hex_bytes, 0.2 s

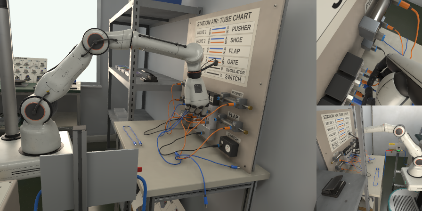R 216 277 1070, 3 74 67, 24 65 -73, 0, tips 25 53 154, 27 78 157, 9 64 88, -14 61 79, -31 60 72. Base. Camera 1311, 2 24 97, 100 -8 0

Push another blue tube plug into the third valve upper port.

800800800800800800FFE8098317E77FE7CF7DC800800800800800800800800800800800800
